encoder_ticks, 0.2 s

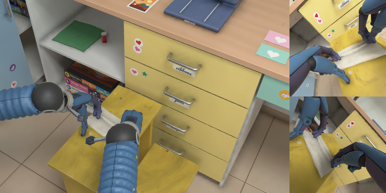R joints 49 12 -85 85 34 -32 17, 596 267 524, 10 21 -97, 41 88 24, 0, tips 15 40 143, 23 46 142, 6 46 143, -10 36 58. L joints -14 14 -3 120 -16 -75 65, 475 349 516, 14 -11 -99, -63 -77 0, 69, tips 15 -1 143, 24 -82 142, 6 -89 141, -9 -31 71. Torso joints 322. Camera 457 -385 1448, 18 65 -74, 97 -24 3
2610,2188,1079,3017,2434,1689,2244,0,15,40,143,23,46,142,6,46,143,-10,36,58,1885,2212,2010,3418,1864,1192,2790,69,15,-1,143,24,-82,142,6,-89,141,-9,-31,71,322

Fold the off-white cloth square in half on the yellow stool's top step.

2610,2188,1079,3017,2434,1689,2244,0,16,56,141,21,39,139,6,37,138,-9,35,58,1888,2214,2013,3413,1874,1193,2788,68,15,-1,143,24,-82,142,6,-84,143,-9,-31,70,322
